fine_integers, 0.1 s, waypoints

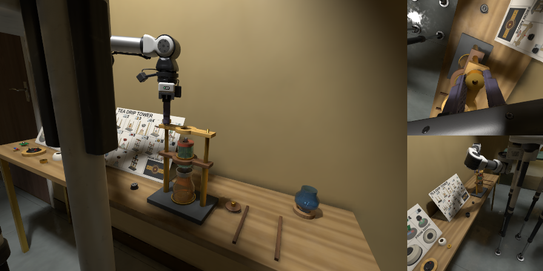R 500 -74 298, -1 1 -100, 91 42 0, 27. Base. Camera -72 -369 432, 92 26 -28, 29 -96 6
50020,-7356,29823,-16825,-26430,-30,2739,0,0,0

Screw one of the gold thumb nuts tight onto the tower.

50030,-7394,29855,-22862,-21437,-64,2147,13,-2,0
